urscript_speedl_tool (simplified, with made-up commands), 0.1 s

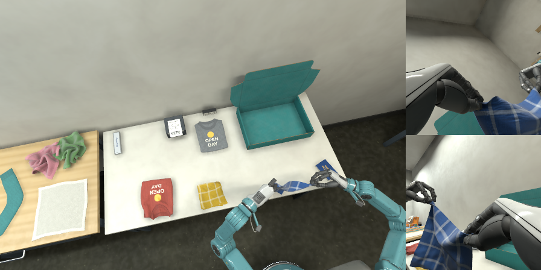R 456 1099 261, -90 40 -14, -36 -56 74, 0, tips 14 38 125, 22 49 125, 4 47 126. L 250 997 229, 57 61 54, -45 79 -42, 0, tips 12 -39 125, 21 -46 124, 4 -50 125. Base. Camera 1344, -5 90 42, 100 5 0

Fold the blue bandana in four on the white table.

right: speedl(in_tool([0.012, 0.028, -0.035, -0.06, -0.44, -0.33]), a=5)
right: rq_move(254)
right: set_thumb([0.000, 0.000, 0.000])
right: set_index([0.000, 0.000, 0.000])
right: set_middle([0.000, 0.000, 0.000])
left: speedl(in_tool([-0.010, 0.045, 0.005, -0.01, -0.07, -0.14]), a=5)
left: rq_move(255)
left: set_thumb([0.000, 0.000, 0.000])
left: set_index([0.000, 0.000, 0.000])
left: set_middle([0.000, 0.000, 0.000])
set_base([0.000, 0.000, 0.00])
